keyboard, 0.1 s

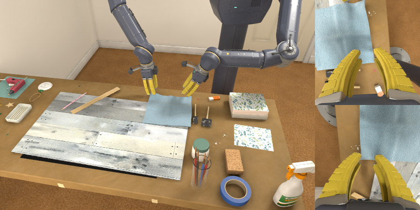R -38 808 1074, 15 99 -3, -19 0 -98, 35. L 143 801 1059, -46 88 9, 18 0 98, 35. Camera 1607, -1 65 76, 100 1 0

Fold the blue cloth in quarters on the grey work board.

R> d7 f1 w7 q1 l2 x1 L> d1 f2 w4 q1 l2 x1
